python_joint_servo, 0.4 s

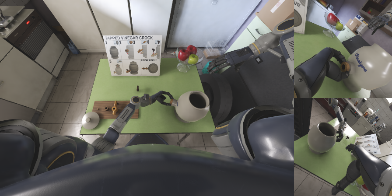R joints 71 86 -83 55 119 -102 -102, 441 -449 262, 0 0 -100, -1 100 0, 96, tips 15 -29 113, 21 123 113, 4 124 114, -12 124 111, -29 119 90. L joints -20 5 -12 73 87 -44 -15, 361 -179 87, -40 -88 -26, -91 42 0, 33, tips 15 -20 125, 23 -67 125, 6 -69 125, -10 -42 56, -22 -42 51. Torso joints 612. Base. Camera 95 -4 692, 44 -3 -90, -6 -100 0
right.servo_j([1.235, 1.503, -1.452, 0.961, 2.083, -1.787, -1.774])
right.gripper.move(0.096)
right.move_thumb(0.015, -0.029, 0.113)
right.move_index(0.021, 0.123, 0.113)
right.move_middle(0.004, 0.124, 0.114)
right.move_ring(-0.012, 0.124, 0.111)
right.move_little(-0.029, 0.119, 0.090)
left.servo_j([-0.346, 0.091, -0.215, 1.266, 1.512, -0.765, -0.257])
left.gripper.move(0.033)
left.move_thumb(0.015, -0.020, 0.125)
left.move_index(0.023, -0.067, 0.125)
left.move_middle(0.006, -0.069, 0.125)
left.move_ring(-0.010, -0.042, 0.056)
left.move_little(-0.022, -0.042, 0.051)
torso.move(0.612)
base.move(0.000, 0.000, 0.000)

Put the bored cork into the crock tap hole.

right.servo_j([1.235, 1.503, -1.452, 0.965, 2.083, -1.785, -1.771])
right.move_little(-0.029, 0.120, 0.089)
left.servo_j([-0.310, 0.086, -0.190, 1.274, 1.497, -0.830, -0.262])
left.gripper.move(0.030)
left.move_thumb(0.015, -0.022, 0.125)
left.move_index(0.024, -0.069, 0.126)
left.move_middle(0.006, -0.060, 0.125)
left.move_ring(-0.010, -0.040, 0.066)
left.move_little(-0.021, -0.039, 0.060)
